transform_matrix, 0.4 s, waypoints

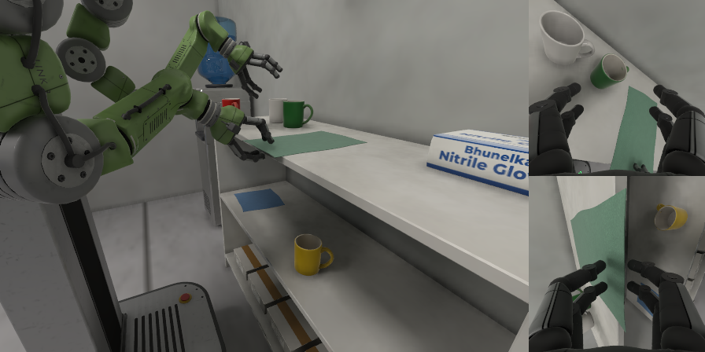R 392 -57 854, 82 0 -57, -57 -1 -82, 30, tips 18 -23 146, 18 23 146, -18 23 147, -18 -23 147. L 520 178 1012, 74 -19 -64, 26 -80 54, 104, tips 18 60 147, 18 -59 147, -18 -60 147, -18 60 147. Camera 124 -648 1018, 39 85 -36, 91 -42 -2
right matrix: 0.005 -0.573 0.820 0.392 -1.000 -0.006 0.002 -0.057 0.004 -0.820 -0.573 0.854; gripper: 0.030; thumb: 0.018 -0.023 0.146; index: 0.018 0.023 0.146; middle: -0.018 0.023 0.147; ring: -0.018 -0.023 0.147
left matrix: 0.619 0.262 0.741 0.520 0.570 -0.798 -0.194 0.178 0.540 0.543 -0.643 1.012; gripper: 0.104; thumb: 0.018 0.060 0.147; index: 0.018 -0.059 0.147; middle: -0.018 -0.060 0.147; ring: -0.018 0.060 0.147

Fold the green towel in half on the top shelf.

right matrix: 0.004 -0.580 0.815 0.396 -1.000 -0.005 0.001 -0.056 0.003 -0.815 -0.580 0.856; gripper: 0.028; thumb: 0.018 -0.021 0.146; index: 0.018 0.021 0.146; middle: -0.018 0.021 0.147; ring: -0.018 -0.020 0.146
left matrix: 0.621 0.255 0.741 0.520 0.564 -0.802 -0.197 0.178 0.544 0.540 -0.642 1.013; thumb: 0.018 0.061 0.147; index: 0.018 -0.060 0.147; middle: -0.018 -0.060 0.146; ring: -0.018 0.060 0.146
